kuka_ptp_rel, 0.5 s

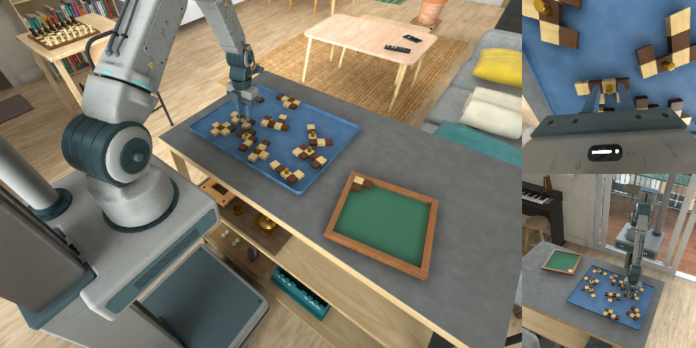R joints -16 48 1 102 -2 30 17, 553 145 33, 0 0 -100, 2 -100 0, 32. Torso joints 580. Base. Camera -40 -448 637, 50 44 -74, 64 -77 -3

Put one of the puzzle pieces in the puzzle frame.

PTP_REL {A1 -0.01, A2 0.01, A3 0.00, A4 -0.08, A5 0.00, A6 0.06, A7 0.01}
GRIP(4.0)
